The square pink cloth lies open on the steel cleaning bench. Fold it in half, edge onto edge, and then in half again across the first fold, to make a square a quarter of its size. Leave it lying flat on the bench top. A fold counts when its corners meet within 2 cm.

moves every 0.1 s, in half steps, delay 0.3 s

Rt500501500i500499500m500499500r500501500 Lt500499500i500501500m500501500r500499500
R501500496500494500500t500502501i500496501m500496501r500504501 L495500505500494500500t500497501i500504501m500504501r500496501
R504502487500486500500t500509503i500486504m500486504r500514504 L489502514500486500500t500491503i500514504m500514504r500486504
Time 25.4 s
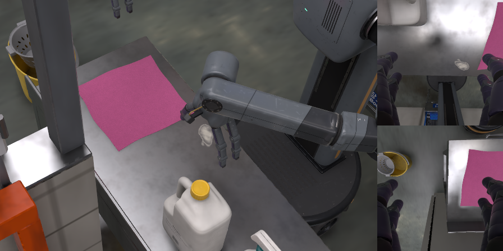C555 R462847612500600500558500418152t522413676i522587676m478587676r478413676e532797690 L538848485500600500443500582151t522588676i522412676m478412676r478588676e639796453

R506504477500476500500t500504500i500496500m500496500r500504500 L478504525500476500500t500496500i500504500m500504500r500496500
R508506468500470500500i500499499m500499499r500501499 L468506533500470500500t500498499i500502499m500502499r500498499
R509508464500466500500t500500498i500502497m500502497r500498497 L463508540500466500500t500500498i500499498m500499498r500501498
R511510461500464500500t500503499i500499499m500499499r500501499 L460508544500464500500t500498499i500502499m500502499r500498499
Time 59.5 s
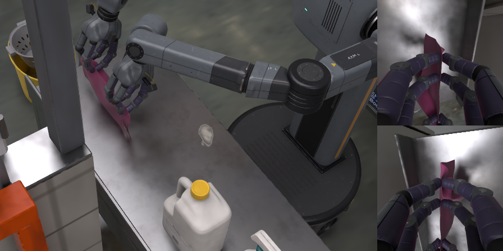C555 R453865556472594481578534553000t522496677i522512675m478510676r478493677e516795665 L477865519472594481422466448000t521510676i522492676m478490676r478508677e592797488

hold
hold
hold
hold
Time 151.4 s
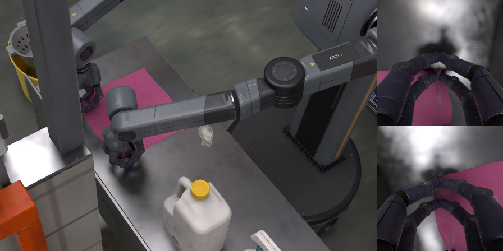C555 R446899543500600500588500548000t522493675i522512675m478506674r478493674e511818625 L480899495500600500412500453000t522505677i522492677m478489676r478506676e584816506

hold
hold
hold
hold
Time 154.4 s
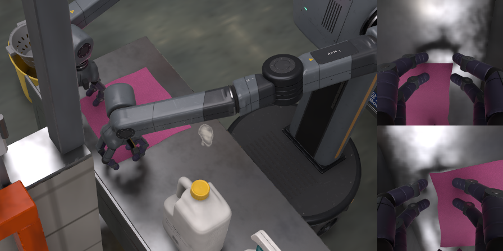C555 R446890543500600500587500549046t522467676i522533676m478535676r478468676e511814627 L479890495500600500413500451045t522532676i522468676m478468676r478532676e585810501

R545442524502498498500t500497500m500503500r500497500 L525444546502496500500t500503500
R552448527502498498500t500496500i500505500m500504500r500496500 L530450549t500505500i500495500m500495500r500504500
R557456530r500497500 L533456555502498498500r500503500
R557462532500498498500t500496500i500504500m500505500r500495500 L533462557502498498500t500505500i500495500m500495500r500505500
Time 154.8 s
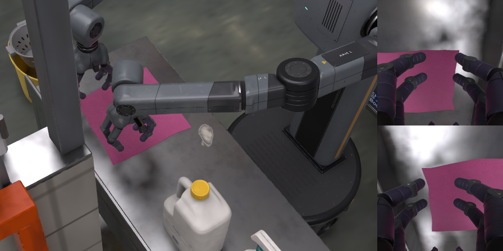C555 R455876547499600500586501551056t522463676i522537676m478537676r478463676e510809638 L484876504499600499414499449054t522537676i522463676m478463676r478537676e590800491

R555470532500496498500 L533470553500498498500
R546478528t500495500i500505500m500505500r500495500 L527476544500498498500t500504500i500495500m500495500r500505500
R534486518501498496500 L520484531502496498500t500503500
R520492510 L512492518
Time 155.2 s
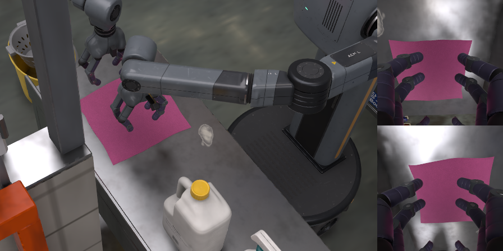C555 R467868554499600499585502553064t522458676i522541676m478542676r478458676e512807651 L492868516499600499415499448065t522542676i522458676m478458676r478542676e594794486

R509498504 L505498507
hold
hold
hold
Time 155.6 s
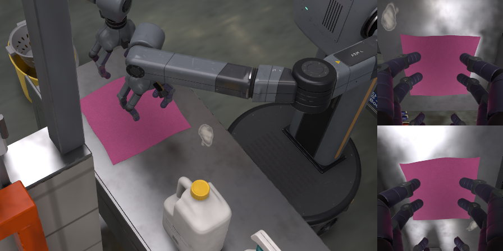C555 R472865557500600500585500553071t522455676i522545676m478545676r478455676e513806655 L495865520500600499416500446070t522545676i522455676m478455676r478544676e594792485

R500524498t500502500i500498500m500498500r500502500 L498526502t500498500i500503500m500503500r500497500
R497552496t500506499i500492499m500492499r500508499 L494554503t500494499i500508499m500509499r500492499
R497572494t500503500i500496500m500496500r500504500 L493572505t500497500i500503500m500504500r500496500
R495578495t500508499i500489499m500489499r500511499 L495576505t500492499i500510498m500510498r500490498e493528507
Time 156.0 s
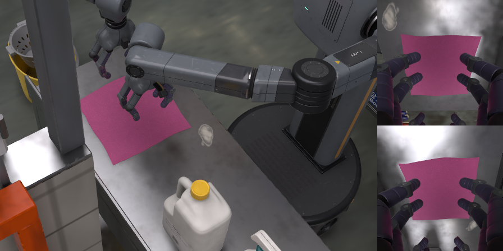C555 R472867557500600500585500553071t522455676i522545676m478545676r478455676e513807654 L495867520500600500416500446070t522544676i522455676m478455676r478544676e594793486

R498580498500498502500t500502500i500498500m500498500r500502500 L496580503500500502500t500499500i500500501m500499500r500501500
R500576498i500500501m500500501r500500501 L498576502m500500501r500500501
R502566498t500499501m500503501r500497501 L500568502t500501501i500498501m500498501r500503501
R500558500t500499501i500500501m500500501r500500501 L500558500t500501500i500501500r500500501
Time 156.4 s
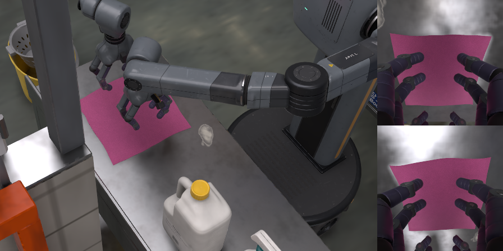C555 R471884556500600501584499554054t522463675i522536675m478536675r478464675e513813653 L493884521501600500416500446054t522537675i522464675m478464675r478536675e592801488

R500542500t500503500i500494499m500494499r500506499 L500542500t500497500i500506499m500506499r500494499
R500526500t500501500i500499500m500499500r500501500 L500528500t500499500i500501500m500501500r500499500
R500512500t500501500 L500512500t500496500i500505499m500505499r500495499
Re500496502 Lt500499500i500499500m500498500r500502500
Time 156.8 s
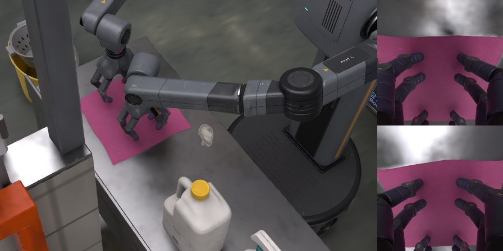C555 R471897556500600501584499554056t522462676i522537676m478536676r478464676e513817652 L493897522501600500416500446056t522539676i522463676m478463676r478537676e591807489

hold
Lt500501500
hold
R502502500 L500502500
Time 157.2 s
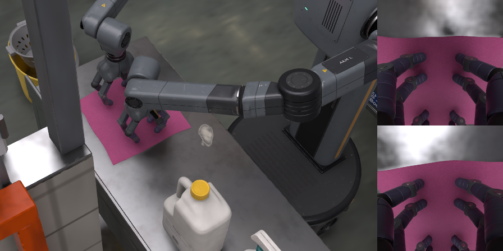C555 R471899556500600500584500554055t522463676i522537676m478537676r478464676e513817652 L493899522500600500416500446052t522536676i522464676m478464676r478536676e591808490

R502504500 L500504500
R500506500 L502506500
R500506500 L502504500
R500506500 L500504500i500499500
R500508500 L500506500
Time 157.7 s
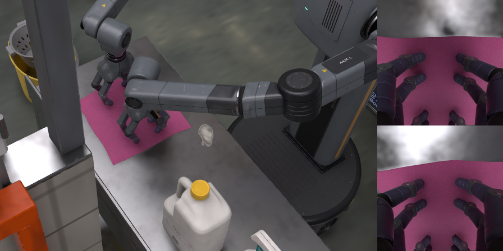C555 R471899556500600500584500554055t522463676i522537676m478537676r478463676e513817652 L493899522500600500416500446054t522537676i522464676m478463676r478537676e591808490

Rr500499500 Li500498501m500500501
Rm500501500
Lm500499501
hold
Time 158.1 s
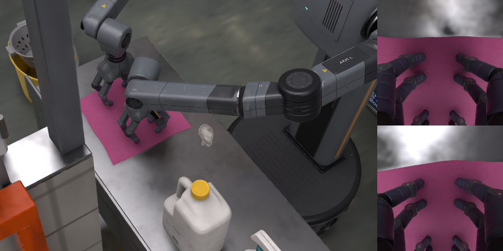C555 R471900556500600500584500554055t522463676i522537676m478537676r478463676e513817652 L493899522500600500416500446054t522537676i522464676m478463676r478537676e591808490

Li500498501
hold
Rt500504500i500496500m500497500r500503500 Lt500496500i500503500m500504500r500496500
Rt500505500i500495500m500496500r500504500 Lt500495500i500505500m500505500
Rt500505500m500496500r500504500 Lt500495500m500505500r500496500
Rt500505500i500495500m500496500r500504500 Lt500495500i500505500m500505500r500496500
Rt500505500i500495500m500496500r500504500 Lt500495500i500505500m500505500r500496500
Rt500505500i500495500m500496500r500504500 Lt500495500m500505500r500496500
